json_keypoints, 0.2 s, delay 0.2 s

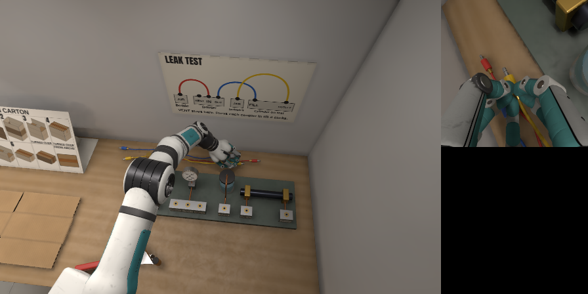R 764 -57 69, 15 -60 -79, -22 75 -62, 10, tips 0 -12 144, 9 -4 143, 10 9 144, -10 9 145, -9 -4 143. Base. Camera 235 -199 1069, 49 19 -85, 37 -93 0
{"arm": {"points": [746.1, 15.3, 163.0, 767.6, -67.9, 77.8, 760.9, -45.2, 59.3], "thumb": [0.0, -12.3, 143.7], "index": [9.4, -3.6, 142.9], "middle": [9.9, 9.1, 144.4], "ring": [-9.9, 8.9, 144.8], "little": [-9.5, -3.7, 142.7]}, "base": [0.0, 0.0, 0.000]}

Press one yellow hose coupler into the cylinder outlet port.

{"arm": {"points": [746.3, 15.7, 165.7, 766.6, -63.7, 77.5, 762.1, -48.6, 65.2], "thumb": [0.0, -9.7, 142.3], "index": [5.2, -2.0, 140.5], "middle": [3.3, 4.0, 139.8], "ring": [-2.8, 3.3, 140.3], "little": [-5.9, -2.1, 140.2]}}
